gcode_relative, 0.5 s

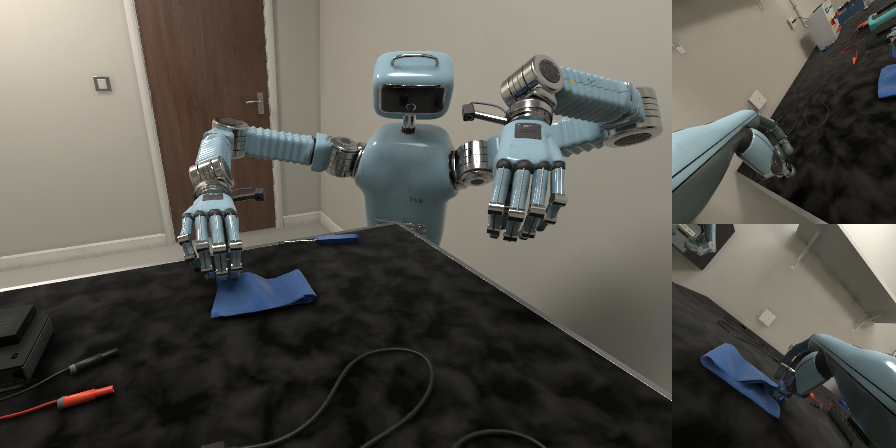R 715 -159 39, 35 27 -90, 71 55 44, 15, tips 16 73 127, 25 105 127, 7 105 127, -11 105 122, -28 108 106. L 590 229 132, 0 0 -100, -100 0 0, 20, tips 16 -71 126, 25 -107 127, 6 -108 127, -12 -108 122, -28 -111 106. Camera 1134 183 334, -86 -33 -38, -36 93 1

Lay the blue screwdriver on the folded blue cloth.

T1 G91 G1 X-56.4 Y22.7 Z26.4 A-3.3 B5.3 C-2.2 S21.3
T1 M100 (thumb) 0.2 -2.2 -0.8
T1 M100 (index) 0.0 3.7 0.0
T1 M100 (middle) 0.1 4.1 -0.1
T1 M100 (ring) 0.0 6.3 0.0
T1 M100 (little) -0.1 6.2 0.1
T2 G91 G1 X0.0 Y0.0 Z0.0 A0.0 B0.0 C0.0 S19.9
